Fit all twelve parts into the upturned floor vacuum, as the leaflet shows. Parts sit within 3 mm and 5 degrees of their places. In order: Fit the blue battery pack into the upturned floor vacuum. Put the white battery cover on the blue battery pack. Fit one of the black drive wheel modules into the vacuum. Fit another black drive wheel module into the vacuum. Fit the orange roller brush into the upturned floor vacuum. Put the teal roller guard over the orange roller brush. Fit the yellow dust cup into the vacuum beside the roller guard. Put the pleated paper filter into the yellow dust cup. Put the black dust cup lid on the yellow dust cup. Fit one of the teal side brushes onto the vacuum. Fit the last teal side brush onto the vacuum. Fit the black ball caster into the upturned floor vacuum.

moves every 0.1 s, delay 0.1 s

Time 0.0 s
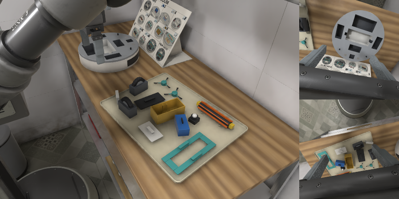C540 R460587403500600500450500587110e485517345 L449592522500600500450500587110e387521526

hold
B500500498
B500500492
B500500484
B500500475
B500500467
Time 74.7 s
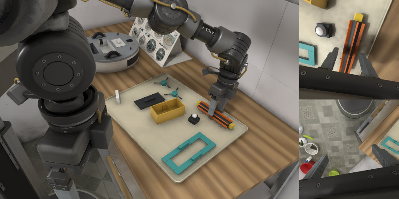C540 R476587304500600500516500599110e481502246 L565660418487599490578516561053e513564420

L498513499
L499508500
hold
hold
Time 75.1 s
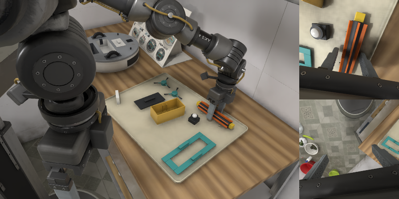C540 R476587304500600500516500599110e481502246 L564664418488599490578516561053e511568418

hold
L500500500500500500460
L500500500500500500460
L500500500500500500460
L500500500500500500460
L500500500500500500490
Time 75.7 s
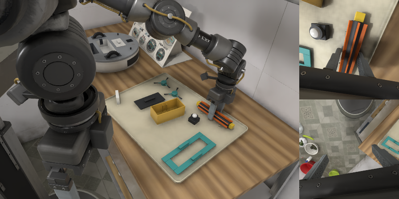C540 R476587304500600500516500599110e481502246 L564664418488599490578516561038e511568418

L500500500500500500490
L500500500500500500490
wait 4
L500496501
L499492501
L499483500e505486503
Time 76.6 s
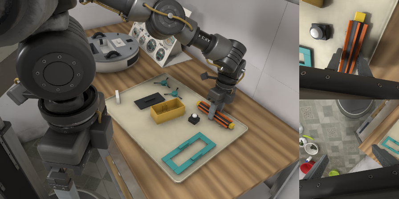C540 R476587304500600500516500599110e481502246 L564664418488599490578516561037e511568418

L496477500
L493472501e509472529
L489472504501500500500
L485473510501501499500
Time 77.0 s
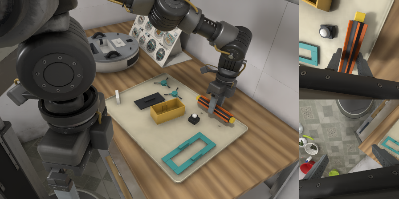C540 R476587304500600500516500599110e481502246 L562656418488599490577515561037e514561423

L478476516501502498500e492477572
L469480523501502497500
L461482528502502497500
L456484533502502497500
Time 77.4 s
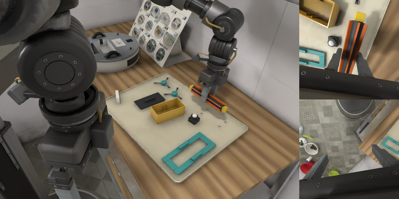C540 R476587304500600500516500599110e481502246 L554647425491599493579511560037e512552450

L455484534502502497500
L455485534502502497500e468486556
L455486534503502497500
L455488535502502497500
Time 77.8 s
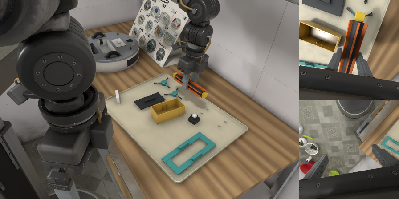C540 R476587304500600500516500599110e481502246 L537641438497600496581505558037e500547474

L455490536502502498500
L455493538501502499500
L457494539501503499500
L459496541
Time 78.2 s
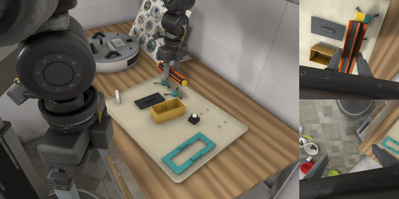C540 R476587304500600500516500599110e481502246 L521637452500600499583501556037e486544491

L459498543501502500500
L459500544
L460500544500502500500
L460499543500502500500
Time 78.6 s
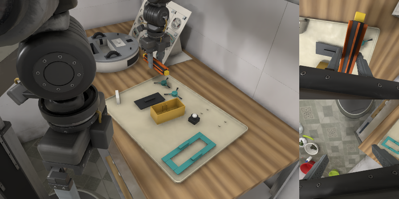C540 R476587304500600500516500599110e481502246 L505637468500600500584500554037e468540504

L459499543500502500500
L459499543500502500500
L460499543500502500500
L461499543500502500500
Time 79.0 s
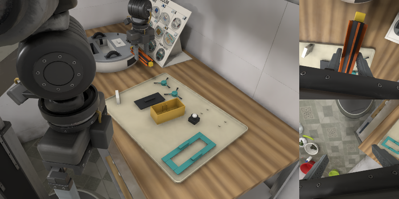C540 R476587304500600500516500599110e481502246 L490637485500600499586500551037e449536512

L461500544500502500500
L459500544500502500500
L459499544500502500500e457485502
L460499542500502500500
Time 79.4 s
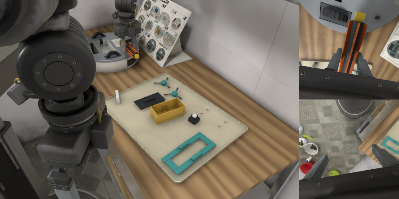C540 R476587304500600500516500599110e481502246 L477637499500600499587500549037e431529515

L460500542
L459500543501502500500e468488498
L459500544501502500500
L463499541
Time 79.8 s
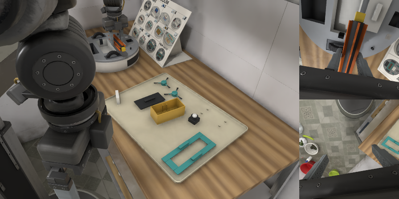C540 R476587304500600500516500599110e481502246 L459637518500600500589500546037e417524515

L465500539500501500500
L471500533500501500500
L476503526500502500500
L483509518
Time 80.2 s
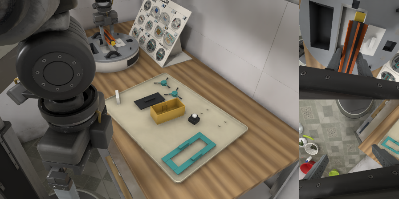C540 R476587304500600500516500599110e482502246 L447637532501600499589500545037e410521514

L488516511
L493522505
L496524502e509515502
L499520500501500500500
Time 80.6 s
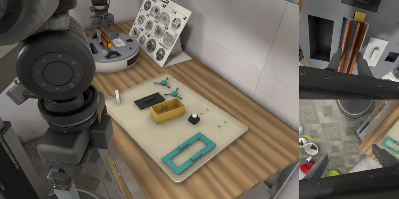C540 R476587304500600500516500599110e482502246 L442644536500600499590500544037e411523515

L500514500
L500507500
hold
hold
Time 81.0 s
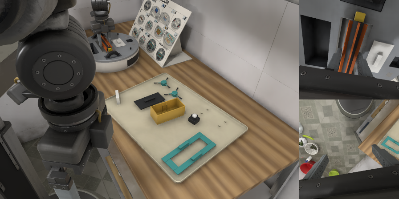C540 R476587304500600500516500599110e481502246 L442649536501600500590499544037e414527515

L500499499
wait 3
L500500499
hold
L500501499
L500503499
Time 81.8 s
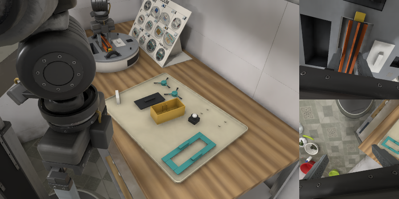C540 R476587304500600500516500599110e481502246 L443649536501600500590499544037e414527515

L500504499
L501505500
L501505500
L501505500
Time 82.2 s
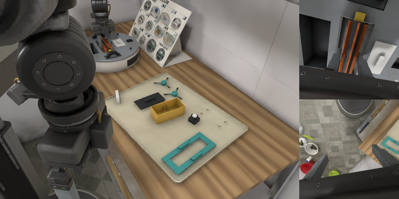C540 R476587304500600500516500599110e481502246 L443650536501600500590499544037e415528515

L500504500
hold
hold
hold
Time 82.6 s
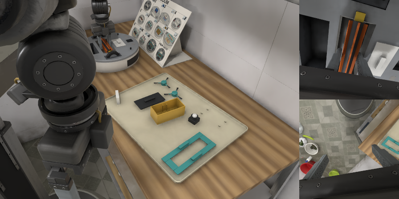C540 R476587304500600500516500599110e481502246 L443652536501600500590500544037e417529515

L500502500
L500506500
L500509500
L499511499
L499509499e513503501
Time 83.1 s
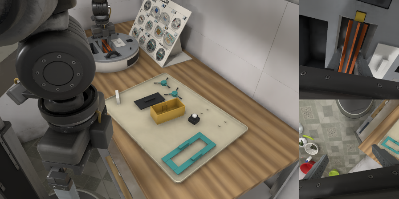C540 R476587304500600500516500599110e481502246 L443655536501600500590499544037e418530515

L499507499
L499505500
L499505500e511502500
L499506500
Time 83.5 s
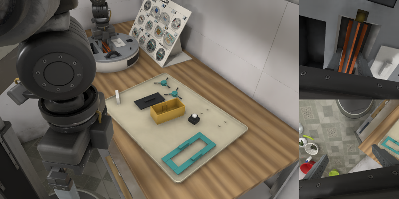C540 R476587304500600500516500599110e481502246 L443657536501600500590499544037e422531516

L499507500
hold
hold
hold
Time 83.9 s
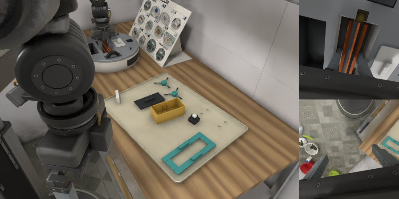C540 R476587303500600500516500599110e482502246 L443657536501600500590499544037e424531516

hold
L499505500
L499502500
L499499500e502497500
L500498500
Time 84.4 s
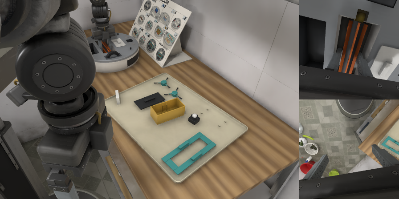C540 R476587304500600500516500599110e482502246 L443657536501600500590499544037e424530516

L500497499
hold
L499498499
hold
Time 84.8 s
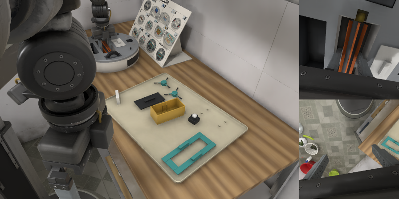C540 R476587304500600500516500599110e482502246 L443657536501600500590499544037e424529516

hold
L499500500499500500514
L500500500500500500504
hold
hold
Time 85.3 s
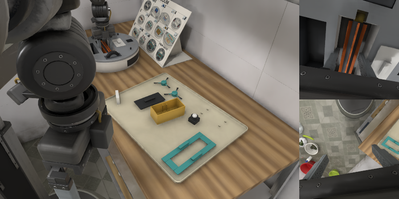C540 R476587304500600500516500599110e482501246 L443657536501600500590499544047e424529516

L499499499500500500500
hold
hold
hold
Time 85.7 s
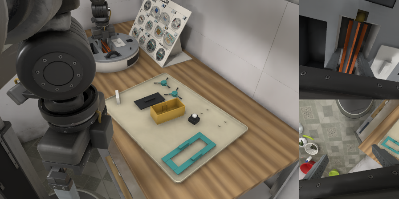C540 R476587304500600500516500599110e482501246 L442656536501600500590500544041e424529516

L500497500
L500492500
L500483499e490487500
L501474499
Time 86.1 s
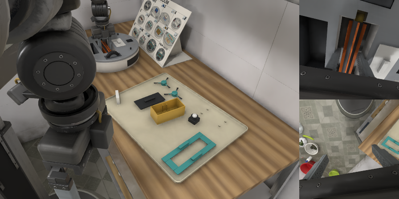C540 R476587304500600500516500599110e482501246 L442655536501600500590500544041e423529516

L502465498
L502461498500501500500
L504464492500502500500
L508471486500504500500
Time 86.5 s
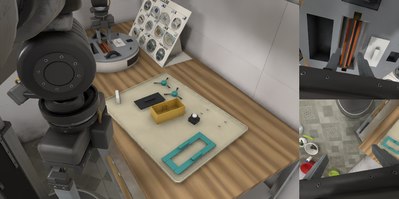C540 R476587304500600500516500599110e483501246 L443642535501600500590499543041e415521515

L514482475500506500500
L519490467500508500500
L524496457499510500500
L527499451499511500500
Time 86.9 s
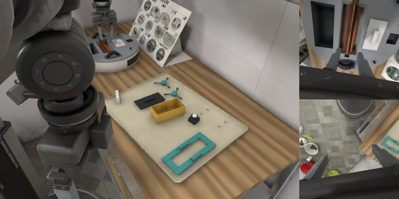C540 R476587304500600500516500599110e483501246 L448635525501600500594499535041e411516514

L529502447500512500500
L530503448500512500500e524514503
L530503448500513500500
L531503448500513500500
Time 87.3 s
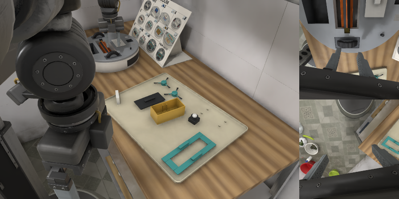C540 R476587304500600500516500599110e483501246 L459636506501600500598499520041e418518515

L530503447500513501500
L531503447500512501500e543524498
L531502446500512500500
L530501447500512500500
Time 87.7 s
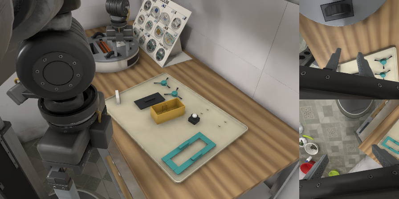C540 R476587304500600500516500599110e483501246 L471637486500600500600500504041e433525515

L529500447499513500500
L529501448500513500500
L530501449500513500500
L530501448500512500500
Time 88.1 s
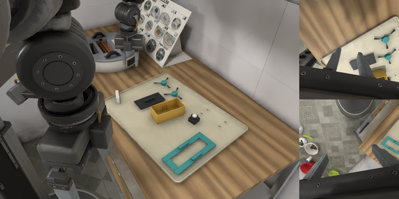C540 R476587304500600500516500599110e483501246 L482637466501600500599499487041e452534511

L531501447500512500500
L530501445500512500500
L531502445500513500500
L531502447500513500500
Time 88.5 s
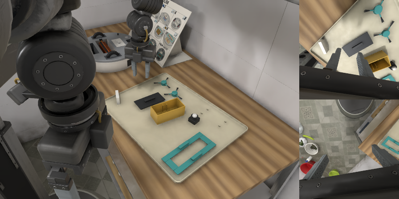C540 R476587304500600500516500599110e483501246 L494637445501600500596499471041e474543500

L531503448500513500500e551508454
L531502447500513500500e550499450
L531501448500513500500e547493448
L530499449500512500500
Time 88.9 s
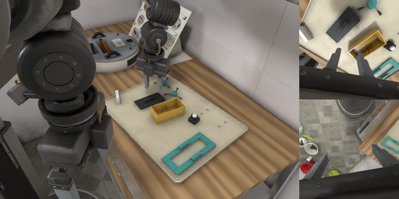C540 R476587304500600500516500599110e482502246 L505638425500600500589500455041e494546483

L529500449500512500500
L529501449500512500500
L529502448500513500500
L530502448500513500500
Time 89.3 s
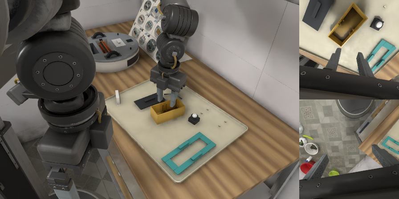C540 R476587304500600500516500599110e482501246 L517639405500600500581500441041e507546463

L530502448500512499500e519499446
L529503449500512499500
L526505455500510499500
L522509462499509499500
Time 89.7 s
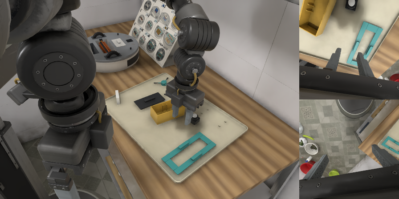C540 R476587304500600500516500599110e482501246 L528640386500600500570500428041e515546442

L517516472499507500500
L511522481500505500500
L506526489
L503526495500501499500
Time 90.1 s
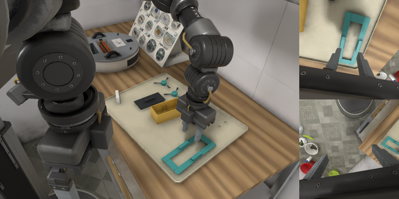C540 R476587304500600500516500599110e482501246 L534646375499600500563500423041e516549427

L502520499
L500513500
L500506500
hold
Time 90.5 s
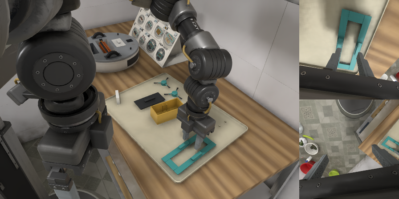C540 R476587304500600500516500599110e482501246 L535653375500600500563500422041e515554424

L500500500
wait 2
L500503500500500500540
L500506500500500500540
L499510500500500500540
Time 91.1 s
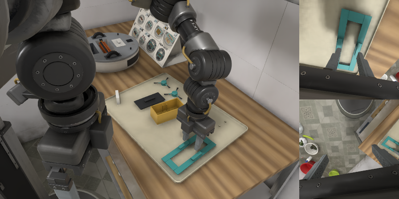C540 R476587304500600500516500599110e482501246 L535654375500600500563500422041e515555424

L500510500500500500540
L501511500500500500528
L501512499
L500513499
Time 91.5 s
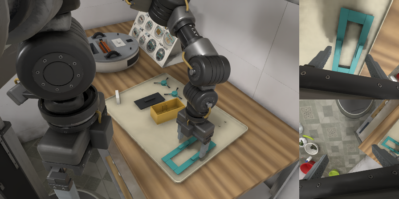C540 R476587304500600500516500599110e482501246 L535658375500600500563500422086e514557423

L499512500
L500510501
L500508500
L500505500
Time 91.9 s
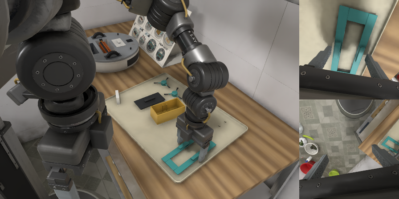C540 R476587304500600500516500599110e482501246 L535663375500600500563500422086e513560421

hold
hold
L499500500
hold
L500500500500500500460
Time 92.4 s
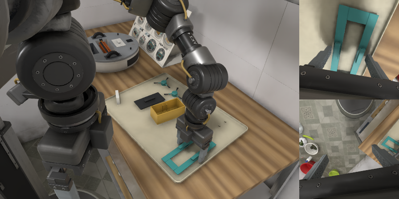C540 R476587304500600500516500599110e482501246 L535664374500600500563500422086e513561421

L500500500500500500460
L500500500500500500460
L500500500500500500460
L500500500500500500490
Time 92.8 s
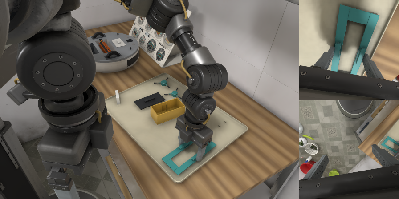C540 R476587304500600500516500599110e482501246 L535664374500600500563500422070e513561421

L500500500500500500490
L500500500500500500490
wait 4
L500496500
L500491500
L501482499
L500474500
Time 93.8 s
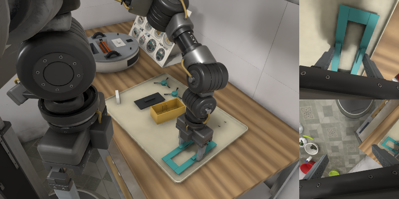C540 R476587304500600500516500599110e482501246 L535662374500600500563500422070e513560421

L500464501
L498459503500499500500
L495460508500498501500
L491467516500496501500
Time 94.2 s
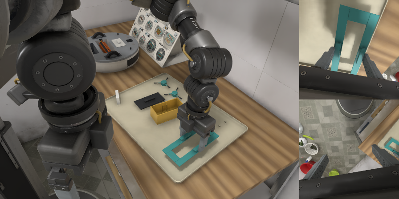C540 R476587304500600500516500599110e482501246 L535650375501600500563499423070e515553425

L487476526500494501500
L482485534500492500500e498483537
L476492543500490500500
L471497549500489501500
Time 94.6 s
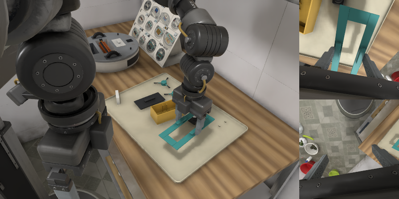C540 R476587304500600500516500599110e482501246 L530640383500600500569499428070e516547437

L469499551500488501500
L468499551500488501500e481498552
L469499551500488500500
L470499553500488501500
